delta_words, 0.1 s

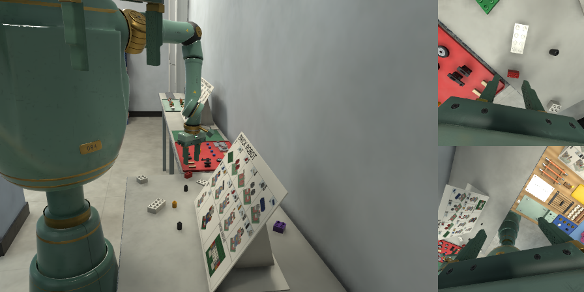R -129 39 429, 0 100 0, -56 0 -83, 110. L -86 488 1166, -1 100 1, -68 0 -73, 48. Base. Camera 567, 2 34 94, 100 -6 0

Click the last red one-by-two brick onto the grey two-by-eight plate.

R right 0 L left 11 down 16 away 1 ccw 3 tipright 1 B500500500
